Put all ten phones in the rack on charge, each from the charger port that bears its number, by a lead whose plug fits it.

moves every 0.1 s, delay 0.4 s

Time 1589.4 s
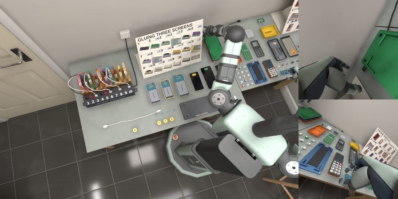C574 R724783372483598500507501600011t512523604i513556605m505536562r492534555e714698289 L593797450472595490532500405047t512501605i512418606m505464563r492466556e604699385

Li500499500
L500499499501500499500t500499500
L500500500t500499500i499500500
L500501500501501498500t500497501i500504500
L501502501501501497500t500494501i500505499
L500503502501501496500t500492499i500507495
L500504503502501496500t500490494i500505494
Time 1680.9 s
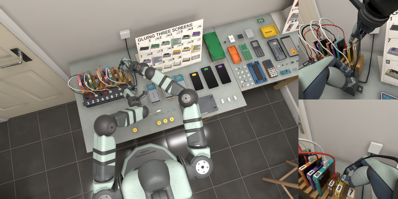C574 R463771374440578482473502596000t514531604i513547605m506538553r492536547e551716313 L483785348528576559590501457004t512473605i514450606m506462553r492464547e461702279

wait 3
R500501498
R500502498t498511496
R500502498
R500501497
R500500497
R500500497
R500500498
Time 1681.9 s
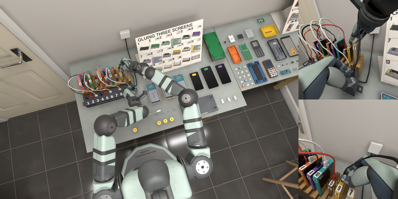C574 R463771374440578482473502596000t514531604i513547605m506538553r492536547e551716313 L483785348528576559590501457004t512473605i514450606m506462553r492464547e461702279

hold
hold
hold
R500500498
R500499498
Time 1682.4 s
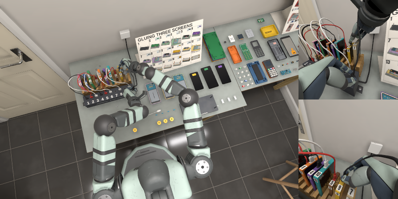C574 R463771374440578482473502596000t512531604i513547605m506538553r492536547e551716313 L483785348528576559590501457004t512473605i514450606m506462553r492464547e461702279

hold
R499498498
hold
hold
Rt502511496i502488495
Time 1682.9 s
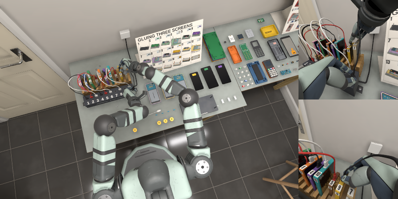C574 R464771374440578482473502596000t512531604i513547605m506538553r492536547e551716313 L483785348528576559590501457004t512473605i514450606m506462553r492464547e461702279

hold
hold
L495498496500501500500
L490496492500502500500
Rt503511497 L483494488500503500500
